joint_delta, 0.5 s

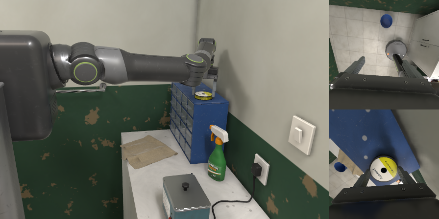R joints 18 82 59 74 -101 3, 395 -728 1223, 0 0 -100, -50 -86 0, 79. L joints 7 145 135 -41 61 -151, 311 318 1371, 0 0 -100, 0 -100 0, 110. Torso joints 921. Camera -749 -281 1576, 92 -22 -34, -22 -98 3

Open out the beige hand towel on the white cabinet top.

R502499499498499499523 L500499500500500500500
